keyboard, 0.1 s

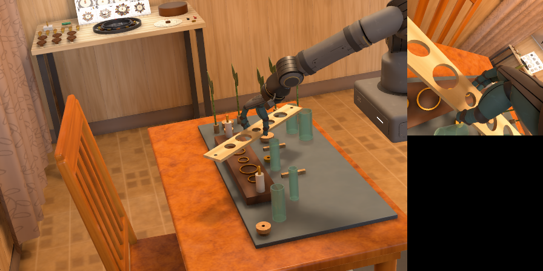R 68 693 1451, -3 100 4, -74 -5 67, 52, tips 13 6 105, 18 70 105, 4 71 105. Base. Camera 845, -5 43 90, 99 11 0

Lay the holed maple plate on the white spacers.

> a2 w2 q3 x15
